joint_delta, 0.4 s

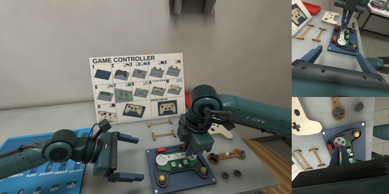R joints 73 43 -75 123 -98 99 -23, 364 -140 54, 0 0 -100, -98 -18 0, 7. L joints 43 57 -64 133 80 -37 -20, 337 29 63, 14 -85 -50, -99 -16 0, 110. Torso joints 255. Base. Head 0 36. Camera 117 0 449, 81 0 -58, 0 -100 0

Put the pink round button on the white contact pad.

R498499498503497499504499 B500500500
